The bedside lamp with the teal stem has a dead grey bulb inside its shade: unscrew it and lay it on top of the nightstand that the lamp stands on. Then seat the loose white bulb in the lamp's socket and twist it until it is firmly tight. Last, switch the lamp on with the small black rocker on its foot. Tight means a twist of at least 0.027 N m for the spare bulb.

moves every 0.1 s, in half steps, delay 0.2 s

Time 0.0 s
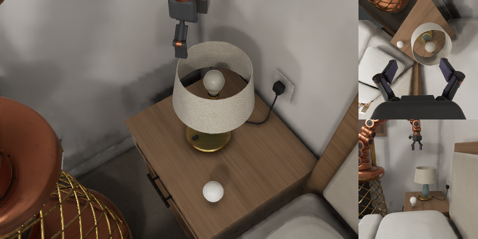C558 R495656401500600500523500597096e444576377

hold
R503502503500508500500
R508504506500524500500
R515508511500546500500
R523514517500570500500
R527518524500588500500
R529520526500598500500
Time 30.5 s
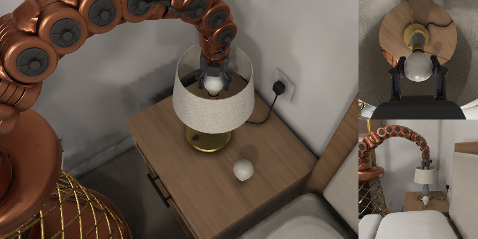C558 R512716414500600500598500481058e470617392

R500498498500540500500
R500498500500534500500
R500498500500530500500
R500498500500520500500
hold
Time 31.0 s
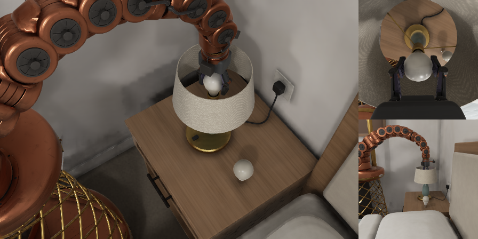C558 R512716414500600500581499442058e470617392

hold
R500500498500500500516
hold
hold
hold
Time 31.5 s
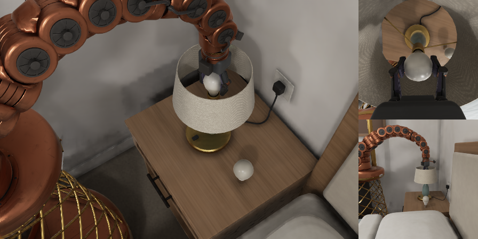C558 R512716414500600500576499435058e470617392

R500500500
hold
R500496500
R500482500
R500462500
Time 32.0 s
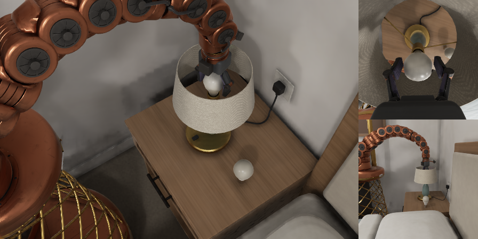C558 R512716414500600499576499435074e470617392

R502430501
R502400501500498500491
R487384491500484500500
R467390475500464502473
R440418457500440502500
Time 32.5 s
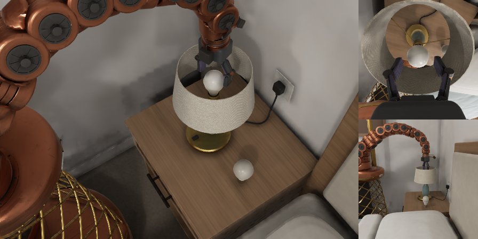C558 R512702414500600499577499436073e467608390

R420450442499422502467
R410476436498412500500e430436458
R409494434498408500467
R410516436498408500500
R414532437498412499476
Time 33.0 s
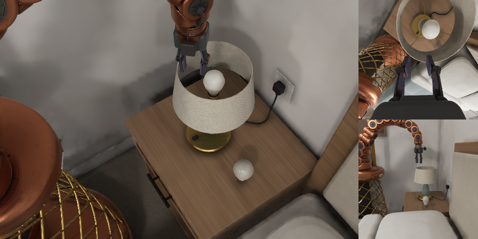C558 R496684402501600501599499486033e450587382

R430564449499428496500
R450594463502448493500
R474614480504470491500
R490618492506488490500
R498626499508496490500
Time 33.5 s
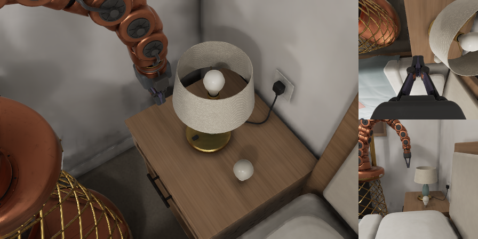C558 R475701387505600504583494555000e442590370

R502630500507500488500
R500630502509502485500
R505628505513500485500
R520618514517500477500
R537608524521500470500
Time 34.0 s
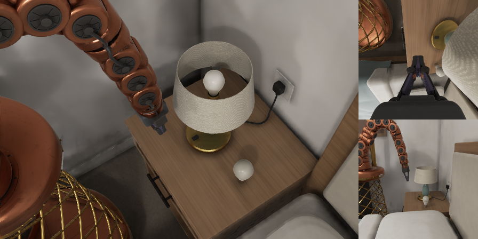C558 R475732387513599509581484557000e454611374

R547592534526500463500
R557576537531502457500
R562560542534502454500
R567548545534500453500
R565538546534500453500
